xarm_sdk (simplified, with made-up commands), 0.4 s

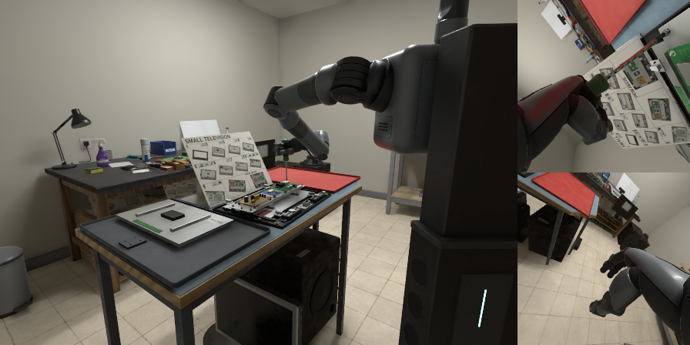R 470 -516 183, 0 0 -100, 84 54 0, 63, tips 16 7 123, 27 86 125, 6 86 125, -16 86 121. L 574 410 178, -41 90 -14, -91 -39 15, 0, tips 23 -35 95, 24 -40 69, 6 -39 67, -13 -37 60. Base. Camera -683 453 370, 98 1 -22, 1 -100 -1
right.set_servo_cartesian([469.5, -516.2, 183.4, 180.0, 0.0, 123.0])
right.set_gripper_position(554)
right.move_thumb(16.5, 7.1, 123.4)
right.move_index(27.1, 86.0, 124.7)
right.move_middle(5.6, 86.2, 124.8)
right.move_ring(-16.1, 86.0, 121.2)
left.set_servo_cartesian([573.9, 409.7, 178.1, 133.2, 78.5, -112.8])
left.set_gripper_position(0)
left.move_thumb(22.6, -35.0, 94.6)
left.move_index(24.4, -40.2, 68.8)
left.move_middle(5.6, -39.1, 66.6)
left.move_ring(-12.9, -36.8, 59.6)
base.move(0.0, 0.0, 0.0)

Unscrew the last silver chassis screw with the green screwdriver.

right.set_servo_cartesian([469.6, -516.1, 183.5, 180.0, 0.0, 123.0])
right.set_gripper_position(549)
right.move_thumb(16.7, 7.7, 123.4)
right.move_index(27.3, 85.3, 124.7)
right.move_middle(5.6, 86.8, 124.6)
right.move_ring(-16.3, 86.0, 121.2)
left.set_servo_cartesian([554.9, 398.2, 178.3, 131.1, 79.0, -97.1])
left.move_thumb(22.7, -36.1, 93.7)
left.move_index(24.4, -40.9, 66.2)
left.move_middle(5.6, -41.3, 61.9)
left.move_ring(-12.9, -37.8, 57.7)
base.move(0.0, 0.1, 0.0)
